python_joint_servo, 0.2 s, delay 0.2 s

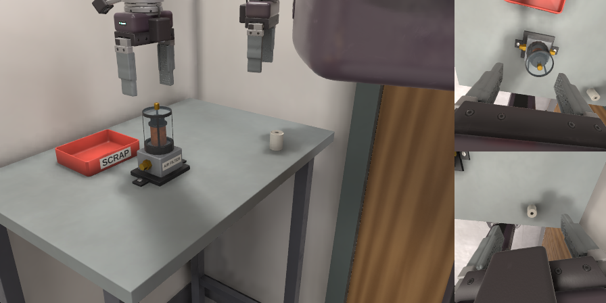R joints 38 31 28 117 0 4 -38, 289 -368 197, 0 0 -100, 0 -100 0, 94. L joints -42 62 11 63 0 44 -155, 443 -153 189, -1 2 -100, -29 -96 -1, 82. Torso joints 926. Base. Camera 81 495 389, 28 -86 -42, -95 -32 1
right.servo_j([0.661, 0.534, 0.487, 2.047, 0.003, 0.075, -0.666])
right.gripper.move(0.094)
left.servo_j([-0.729, 1.087, 0.190, 1.105, -0.008, 0.776, -2.705])
left.gripper.move(0.082)
torso.move(0.926)
base.move(0.000, 0.000, 0.000)

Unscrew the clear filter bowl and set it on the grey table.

right.servo_j([0.661, 0.535, 0.486, 2.047, 0.005, 0.076, -0.667])
left.servo_j([-0.747, 1.118, 0.173, 1.061, -0.007, 0.793, -2.906])
